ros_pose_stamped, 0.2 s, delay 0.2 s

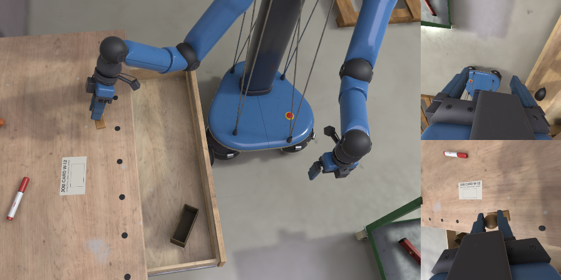R 369 -738 285, 35 -38 -86, -94 -13 -32, 29. L 637 -46 231, 0 0 -100, 0 -100 0, 94. Camera 1008 -570 1399, -41 14 -90, 15 99 8
right_pose: {position: {x: 0.3694, y: -0.7376, z: 0.2845}, orientation: {x: 0.704, y: -0.659, z: 0.266, w: 0.020}}
right_gripper: {position: 0.0293}
left_pose: {position: {x: 0.6366, y: -0.0463, z: 0.2312}, orientation: {x: -1.000, y: 0.000, z: 0.000, w: 0.000}}
left_gripper: {position: 0.0940}

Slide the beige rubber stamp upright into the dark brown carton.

right_pose: {position: {x: 0.4512, y: -0.6818, z: 0.3004}, orientation: {x: 0.648, y: -0.713, z: 0.264, w: 0.039}}
right_gripper: {position: 0.0000}
left_pose: {position: {x: 0.6363, y: -0.0466, z: 0.2313}, orientation: {x: -1.000, y: 0.000, z: 0.000, w: 0.000}}
